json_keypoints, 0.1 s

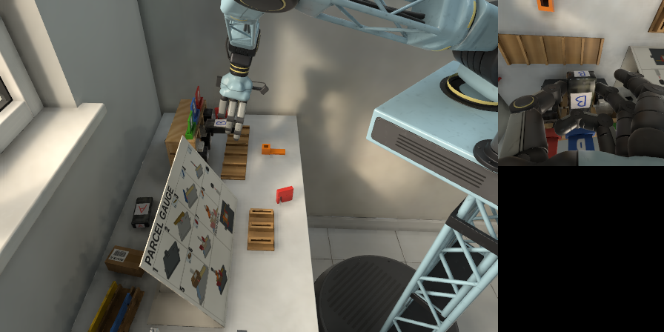R 657 241 184, 5 21 -98, -72 69 11, 49, tips 0 -37 176, 30 67 179, 0 35 181, -30 -25 119. Base. Camera -110 814 840, 57 -48 -67, -65 -76 0
{"arm": {"points": [651.0, 215.3, 301.6, 681.3, 217.1, 180.5, 632.0, 264.2, 188.3], "thumb": [0.0, -36.7, 175.8], "index": [30.3, 67.1, 178.5], "middle": [0.0, 35.1, 181.0], "ring": [-30.3, -25.4, 118.6]}, "base": [0.0, 0.0, 0.000]}

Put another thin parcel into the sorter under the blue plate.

{"arm": {"points": [658.2, 223.8, 300.3, 683.4, 230.7, 180.1, 644.5, 267.8, 186.3], "thumb": [0.0, -25.1, 173.1], "index": [30.3, 66.7, 178.6], "middle": [0.0, 20.0, 177.7], "ring": [-30.3, -25.5, 118.9]}, "base": [0.1, 0.0, 0.000]}
